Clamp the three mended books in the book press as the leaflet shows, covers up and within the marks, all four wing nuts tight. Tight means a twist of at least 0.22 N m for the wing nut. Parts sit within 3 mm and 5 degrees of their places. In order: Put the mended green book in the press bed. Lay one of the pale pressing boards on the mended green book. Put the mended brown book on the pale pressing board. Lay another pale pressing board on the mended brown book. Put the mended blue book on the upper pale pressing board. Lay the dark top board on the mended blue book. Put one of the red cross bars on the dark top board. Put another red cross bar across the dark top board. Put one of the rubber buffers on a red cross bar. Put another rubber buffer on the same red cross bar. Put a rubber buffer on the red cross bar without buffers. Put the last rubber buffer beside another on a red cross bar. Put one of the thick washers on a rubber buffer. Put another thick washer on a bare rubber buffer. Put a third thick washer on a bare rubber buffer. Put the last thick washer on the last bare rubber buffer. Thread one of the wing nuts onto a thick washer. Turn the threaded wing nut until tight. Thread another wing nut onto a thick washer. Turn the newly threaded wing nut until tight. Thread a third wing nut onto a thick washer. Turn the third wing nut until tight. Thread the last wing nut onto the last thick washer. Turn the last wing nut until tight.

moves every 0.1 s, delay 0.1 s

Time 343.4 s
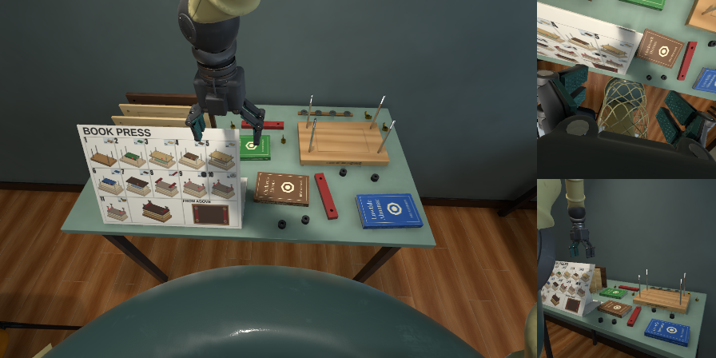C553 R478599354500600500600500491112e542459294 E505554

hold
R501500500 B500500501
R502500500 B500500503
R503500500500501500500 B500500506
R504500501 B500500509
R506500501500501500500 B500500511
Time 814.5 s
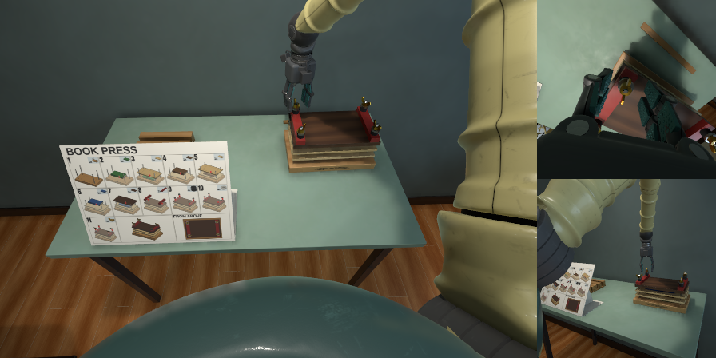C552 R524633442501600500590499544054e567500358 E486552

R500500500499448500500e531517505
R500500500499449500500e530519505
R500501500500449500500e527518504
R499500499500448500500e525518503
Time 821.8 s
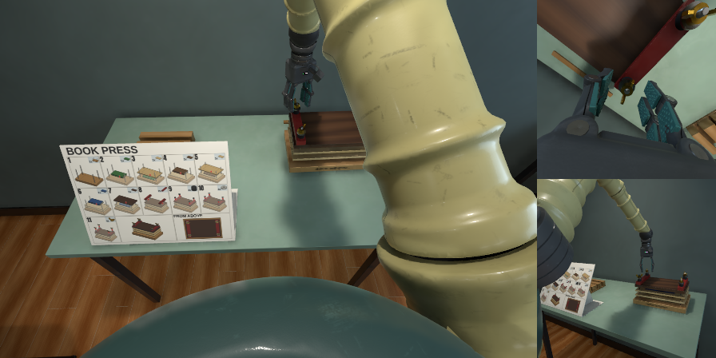C552 R524633442500600501415500448054e511499350 E486552

R500500500500448500500e535491505
R501500500500449500500e536493505
R500499499500448500500e537495505
R500499500500448500500
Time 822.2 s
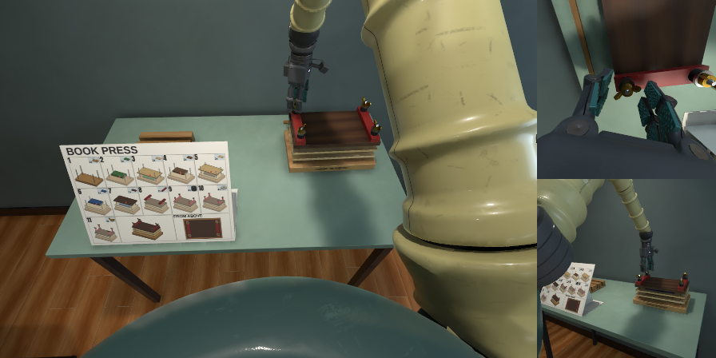C552 R524634442501600500475500403054e526495352 E486552

R500500500500448500500
R499501500499449500500
R500500499499449500500
R500500499500449500500e539504505
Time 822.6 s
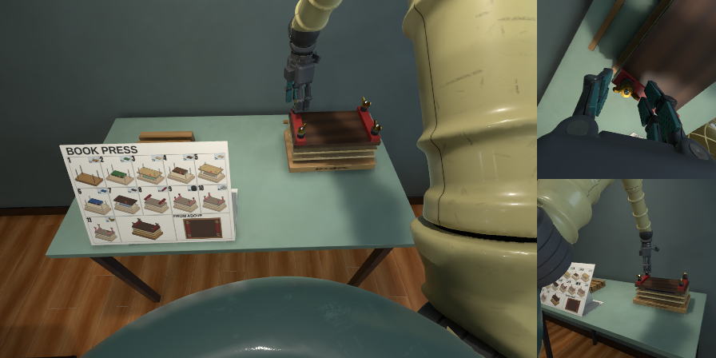C552 R524633442501600500552500415054e541495355 E486552

R500499499500448500500e540506505
R500499499499448500500e536508505
R499499499499448500500
R499500500500448501500
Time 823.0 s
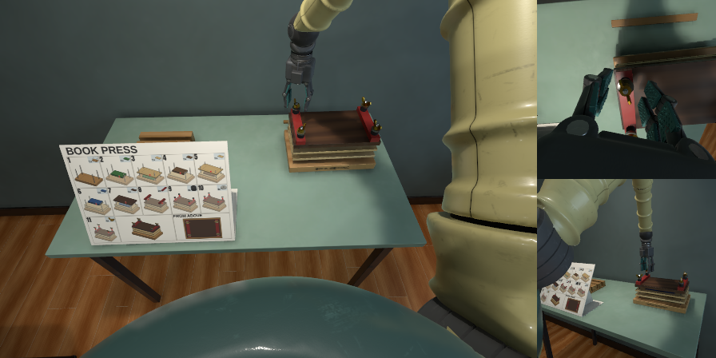C552 R524633442501600500597499477054e557497357 E486552

R499500500500448501500
R500499500500448500500
R500499500500449500500e531515505
R499500500500449500500e531517505
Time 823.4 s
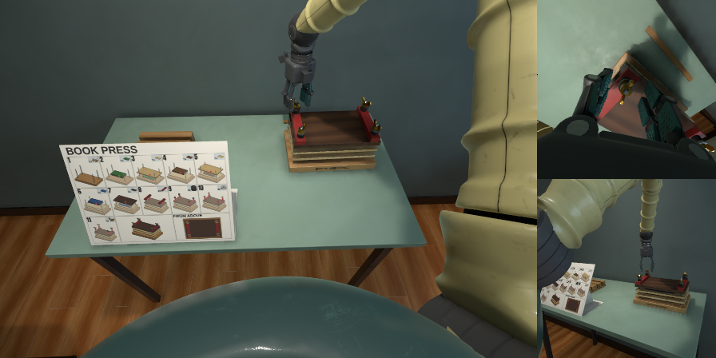C552 R524633442500600500584500554054e571502359 E486552

R500501500500449500500e528518505
R500500499500448500500e525518504
R500500499500448500500e524518503
R499499499500448500500e522518503
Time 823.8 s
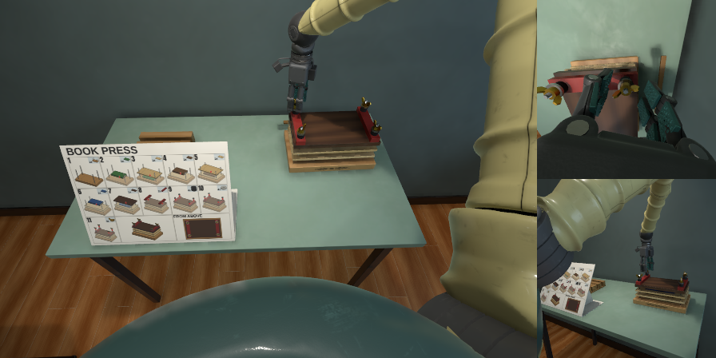C552 R524633442500600500520500598054e584510361 E486552

R499499500500448500500e519517503
R499500500500449500500e517517503
R499500500500449500500e517517503
R499500499500449500500e515517503
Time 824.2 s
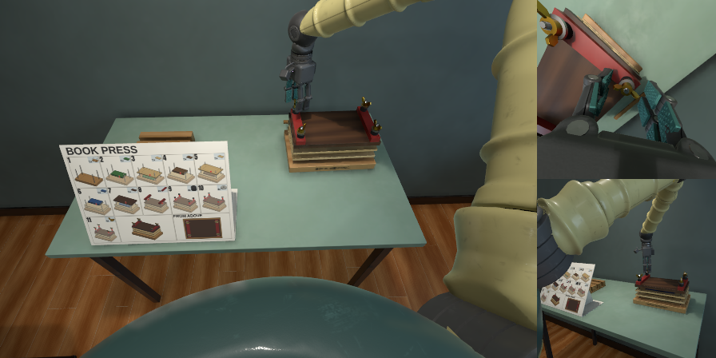C552 R524633442500600500443500582054e592517362 E486552

R500500499500448500500e514516502
R500500499500448500500e513516502
R499500500500448500500e511515502
R499500500500456500500e508513502
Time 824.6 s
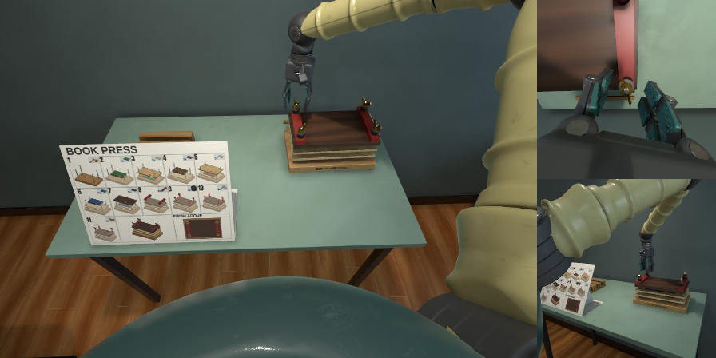C552 R524633442500600500401500517054e599524363 E486552

R500500500500470500500e506509501
R500500500500483500500e503505501
R500500499500493500500
R500500499
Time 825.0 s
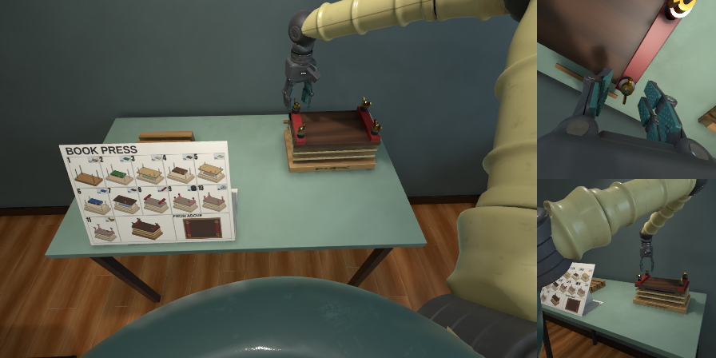C552 R524633442500600500405500468054e602528363 E486552

hold
R499500500500500500460
R499500500500500500460
R500499499500500500460
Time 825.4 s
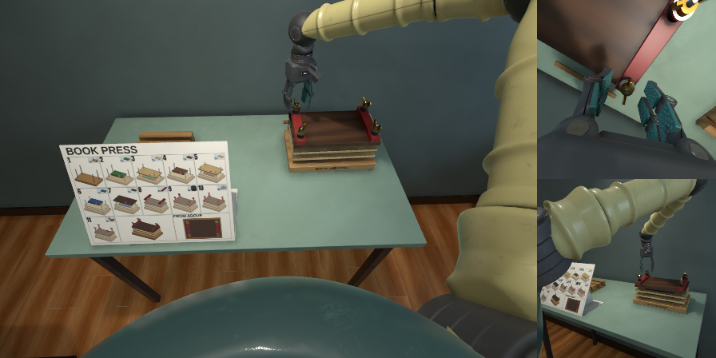C552 R524633442500600500406500466049e602528363 E486552

R500499499500500500472
hold
hold
R500500500500505500500
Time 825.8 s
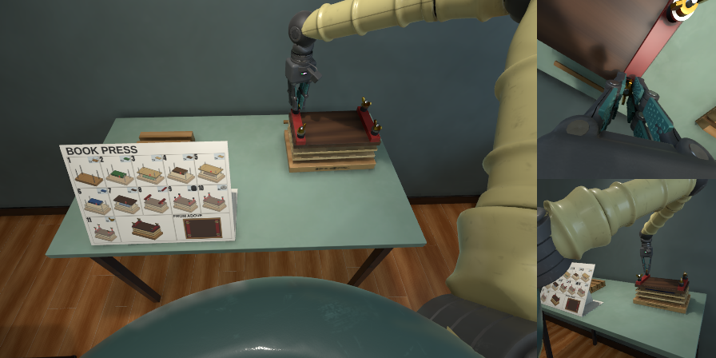C552 R524633442500600500406500466014e602528363 E486552

R499500500500513500500
R499500500500525500500
R500500500500539500500e492491500
R500500500500549500500e491489499
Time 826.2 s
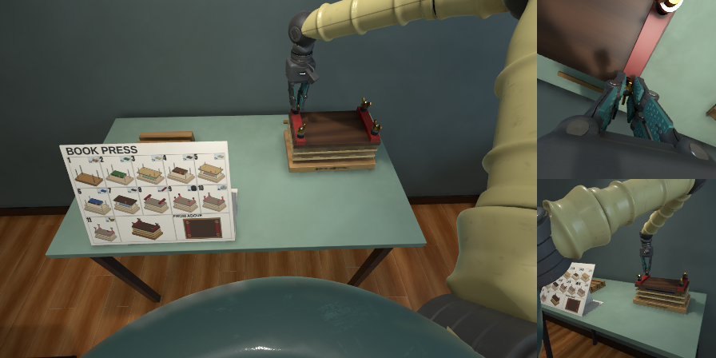C552 R524633442500600500401500487014e600527363 E486552

R500500500500551500500e488486499
R500500500500552500500e486485499
R500500500500552499500e485484498
R500500500500552499500e483484498
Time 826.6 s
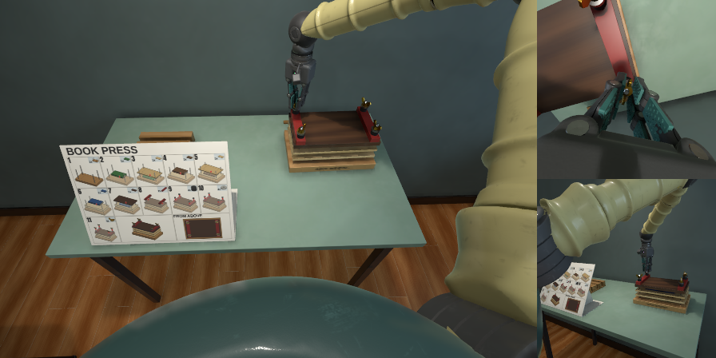C552 R524634442500600500419500559014e596521363 E486552

R500500500500552499500e481483498
R500500500500552499500e480483498
R500500500500553499500
R500500500500553500500
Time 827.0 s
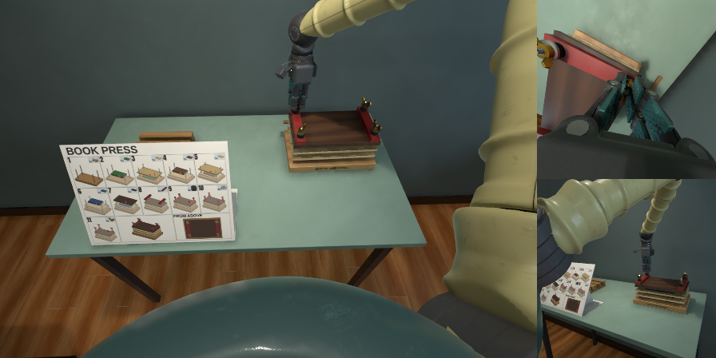C552 R524633442500600500486500599014e589514362 E486552

R500500500500552499500
R500500500500552499500e474483497
R500500500500552499500e474485497
R500500500500552499500
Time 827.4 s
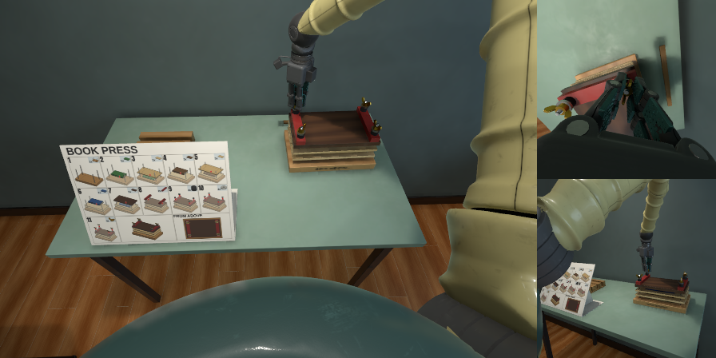C552 R524634442500600500562500579014e578506360 E486552

R500500500500551499500
R500500500500551499500
R501500500500552499500
R500500501500552499500e466490495
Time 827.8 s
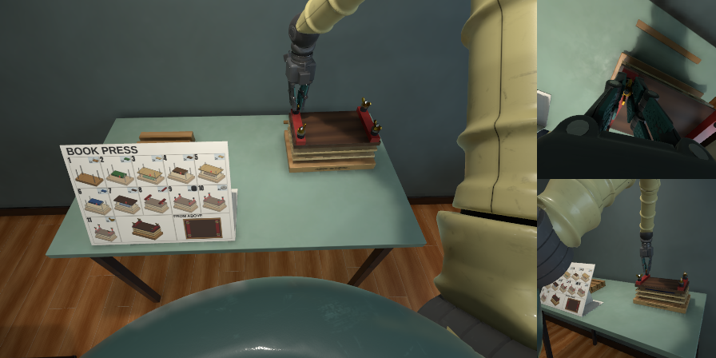C552 R524634442500600500599500511014e565500358 E486552

R500500501500552499500e466492495
R500500501500552499500e463493495
R500499500500552499500e462493494
R500499500500552499500e462495494
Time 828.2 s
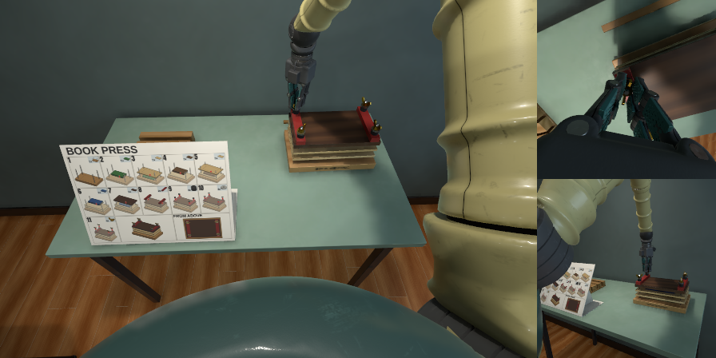C552 R524634442499600500577500436014e550496356 E486552

R500499500500552499500e461497494
R500499500500551499500e460500494
R499499500500552499500e460502494
R499499500500552499500e460503494
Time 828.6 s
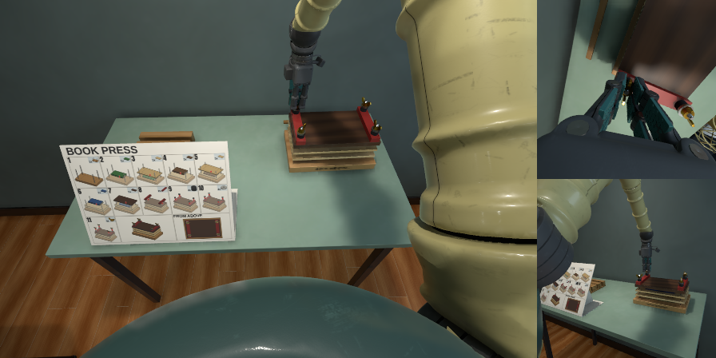C552 R524634442499600500509500400014e535494354 E486552

R499499500500552499500e461505494
R500500499500552499500e462507494
R500500499500551499500e463509494
R500500499500544499500e468509495
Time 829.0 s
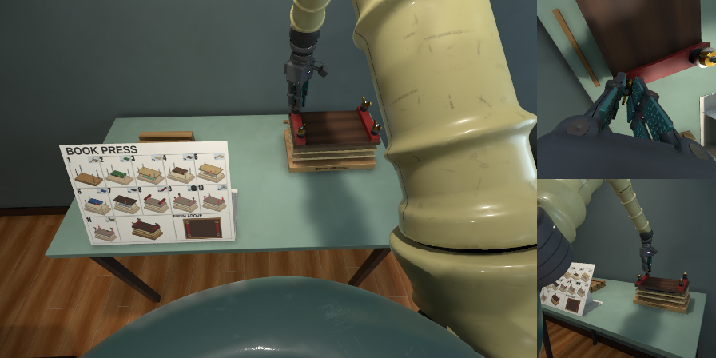C552 R524634442499600500434500425014e519496351 E486552

R500500499500531499500e477508497
R500500499500518499500e485505498
R500500499500507499500e493503499
hold
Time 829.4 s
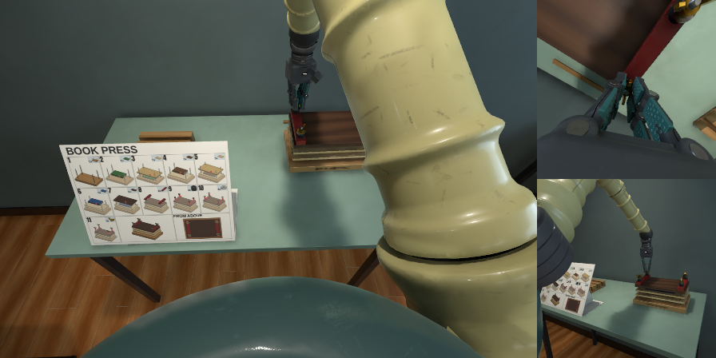C552 R524634442500600501406500466014e509499350 E486552

hold
hold
R500500499500500499540
hold
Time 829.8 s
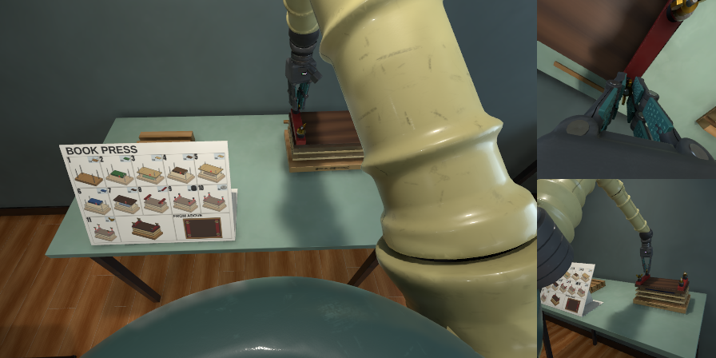C552 R524633442500600501406500467014e509499350 E486552

hold
hold
hold
hold
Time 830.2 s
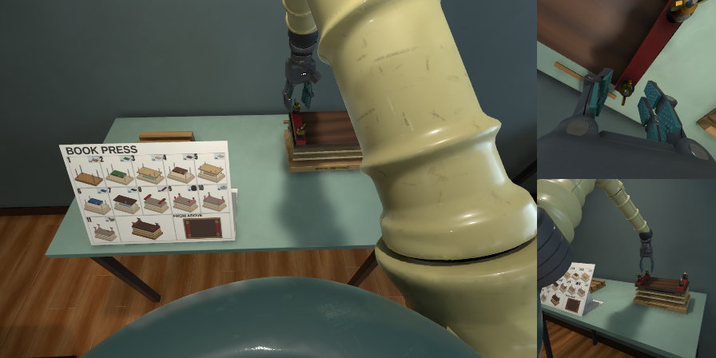C552 R524634442501600500406501467054e508499349 E486552

R499499500500495500500
R499500500500487500500
R500500500500475500500
R501500500499460500500
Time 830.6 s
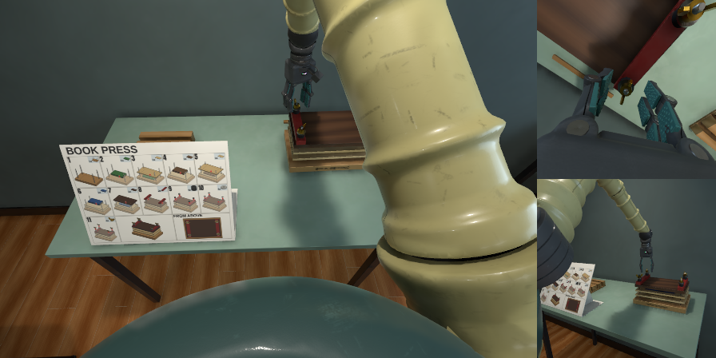C552 R524634442501600501411501454054e510499350 E486552

R501499500499451500500
R500500500500448500500
R499499500500448501500e539493506
R499499500499449500500e540495506
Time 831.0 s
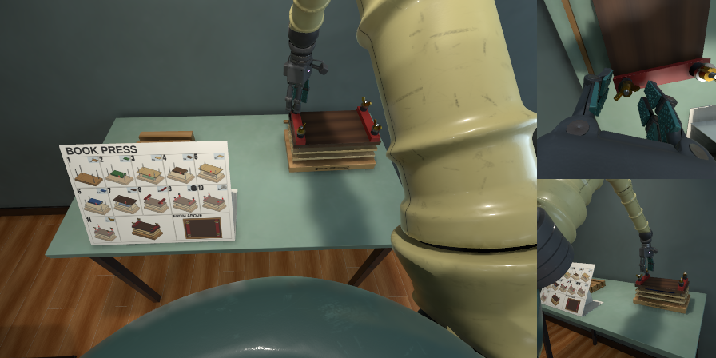C552 R524634442501600500466501406054e522496352 E486552

R500499500500449500500e537497506
R500500500500448500500e536499505
R500499499499448500500
R500499499499449500500
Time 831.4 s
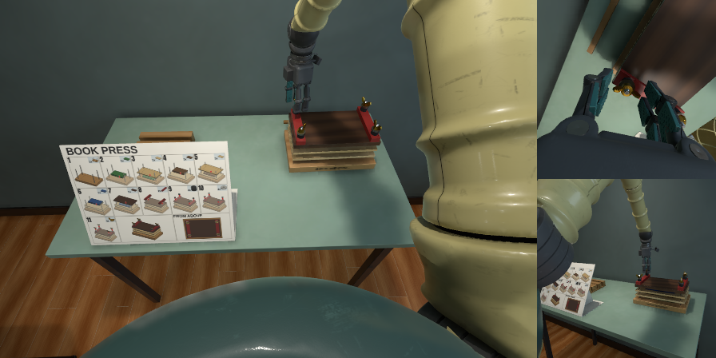C552 R524634442501600500544500410054e539494354 E486552

R500500500500449501500
R500500500500449501500
R500500500500448500500e537509506
R500500499500449500500e536511506
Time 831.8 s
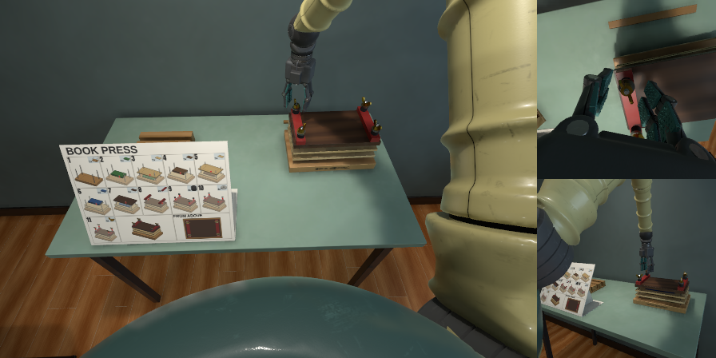C552 R524633442500600500595500469054e554496356 E486552

R500501499500449500500e534512505
R500500500500448500500e532513505
R500499500500448500500e531514505
R500499500500448500500e530516505
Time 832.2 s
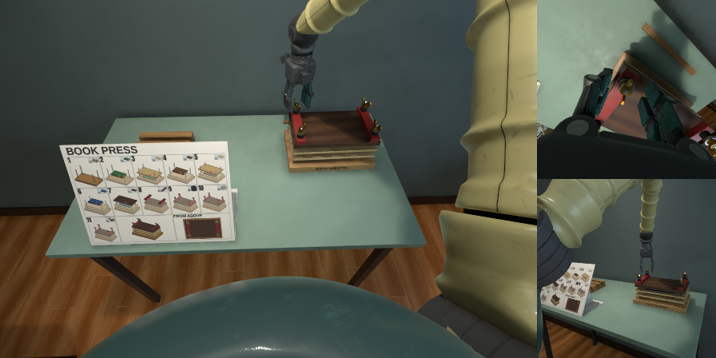C552 R524634442500600500588500547054e569502359 E486552

R499501499500449500500e528517504
R499500500499449500500e526518504
R500499500499448500500e524518504
R500500499500449500500e523517503
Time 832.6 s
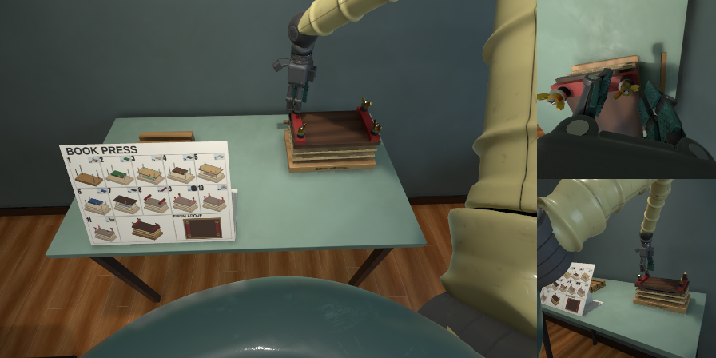C552 R524633442500600500529500596054e582509361 E486552

R499500499500448500500e522517503
R499500499500449500500e519517503
R499501500500448500500e518517502
R499501500500448500500e516517502
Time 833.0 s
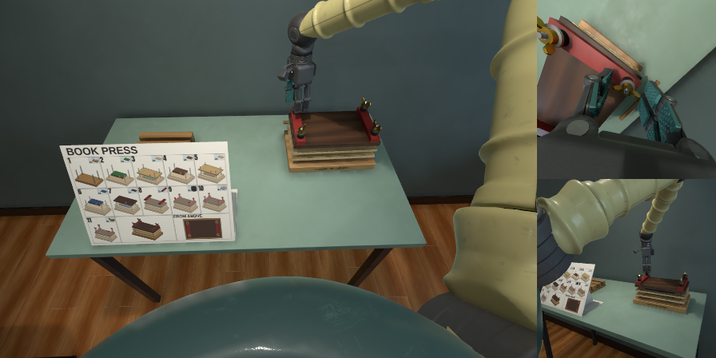C552 R524634442501600500451500587054e591516362 E486552

R500500499500449500500e515516502
R500499499500449500500e514515501
R500500499499449500500e513516502
R499500500499448500500e511515502
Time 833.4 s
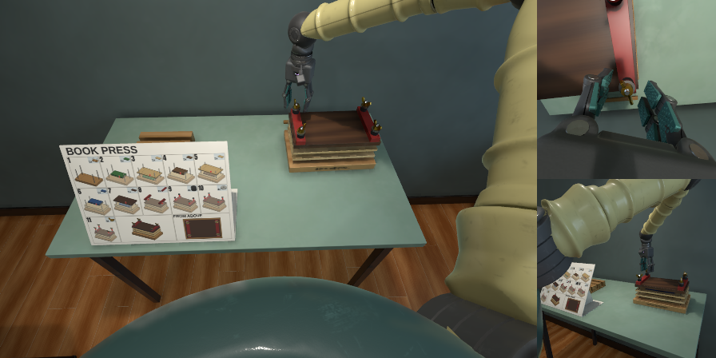C552 R524634442501600500404501526054e598523363 E486552

R499500500500455500500e509512501
R499500499500469500500
R499499499500483500500
R499499500500493500500
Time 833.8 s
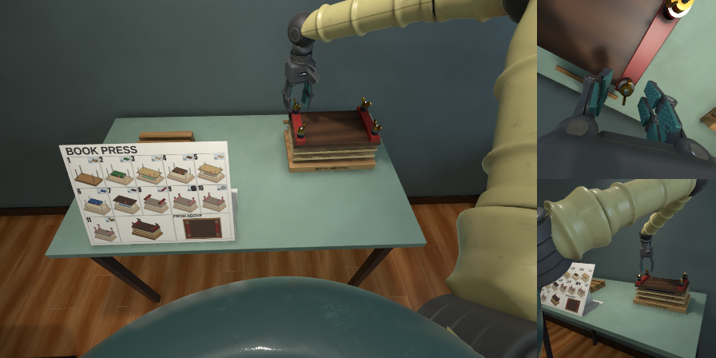C552 R524634442501600500405501469054e602529363 E486552

hold
R500500500
R500500499500500500460
R500500499500500500460
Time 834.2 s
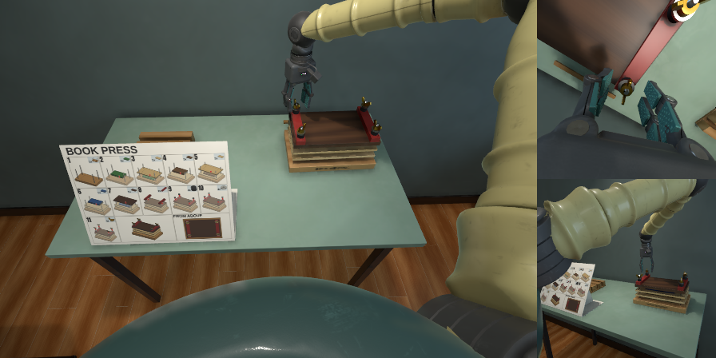C552 R524634442501600500406501465054e602529363 E486552

R499500500500500500460
R499499500500500500465
hold
hold
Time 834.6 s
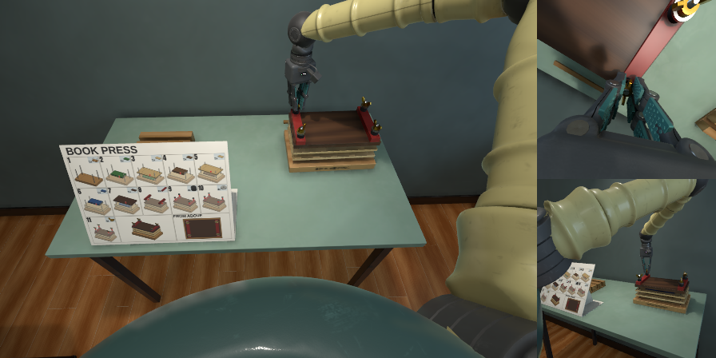C552 R524634442501600500406501465014e602529363 E486552

R500500499500505500500
R499500499500513500500
R499501499500525500500
R499500499500540500500e494491499
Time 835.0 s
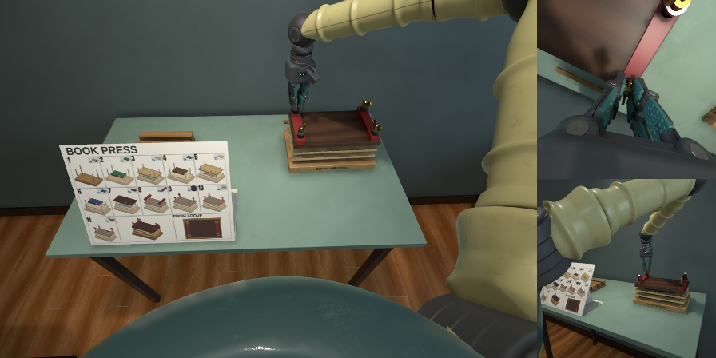C552 R524634442501600500402501479014e601528363 E486552

R499500499500549500500e492489499
R499500499500552500500e489486498
R500500500500553500500e487485498
R500500500500552500500e486484498
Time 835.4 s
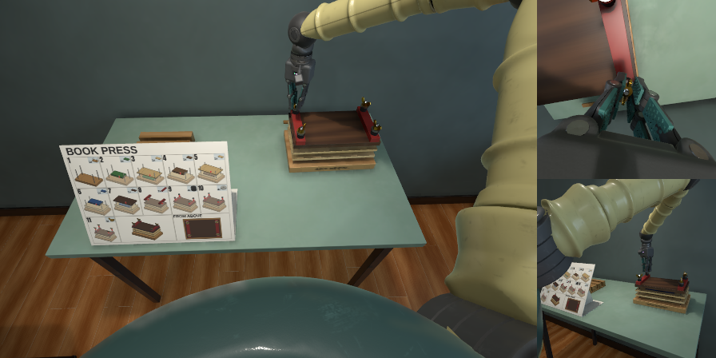C552 R524634442500600500414500550014e597523363 E486552

R500500500500552499500e485484498
R500500500500551499500
R500500500500552499500
R500500500500552499500e479482497
